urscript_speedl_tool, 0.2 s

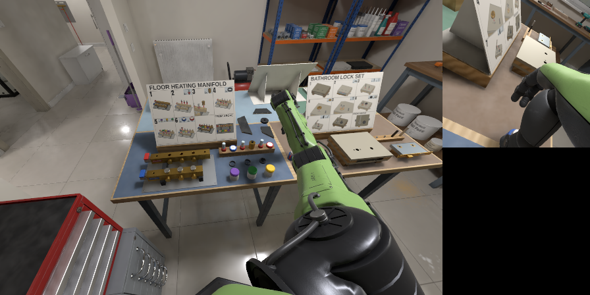R 339 531 622, 1 99 10, 100 -2 8, 54, tips 15 12 124, 24 81 126, 6 81 126, -10 41 66. Base. Head -33 46. Camera 679, 0 72 70, 100 0 0

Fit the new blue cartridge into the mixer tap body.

speedl(in_tool([-0.096, 0.077, 0.098, 0.04, -0.24, 0.61]), a=5)
rq_move(109)
set_thumb([0.000, 0.000, 0.000])
set_index([0.000, 0.000, 0.000])
set_middle([0.000, 0.000, 0.000])
set_ring([0.000, 0.000, 0.000])
set_base([0.000, 0.000, 0.00])
set_head([0.00, 0.00])
